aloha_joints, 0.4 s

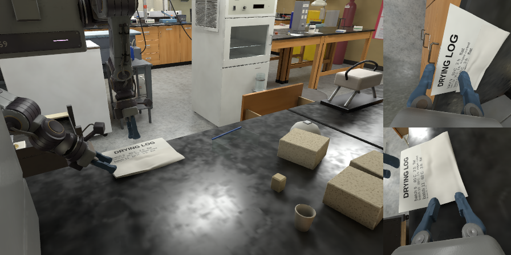R joints 72 3 64 65 17 -15 68, 390 106 948, -1 71 -71, 100 1 -1, 30. L joints 104 -4 0 135 2 53 -85, 256 224 951, 39 1 -92, 92 0 39, 46. Torso joints 735. Base. Camera 1043 4 1362, -78 44 -44, 49 87 0
[1.820, -0.063, -0.007, 2.349, 0.028, 0.931, -1.484, 0.64, 1.262, 0.053, 1.109, 1.129, 0.302, -0.258, 1.181, 0.42, 0.735, 0.000, 0.000, 0.000]

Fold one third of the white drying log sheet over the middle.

[1.498, 0.103, 0.130, 2.263, 0.279, 1.448, -1.460, 0.64, 1.191, -0.034, 1.085, 0.965, 0.272, -0.298, 1.156, 0.42, 0.735, 0.000, 0.000, 0.000]
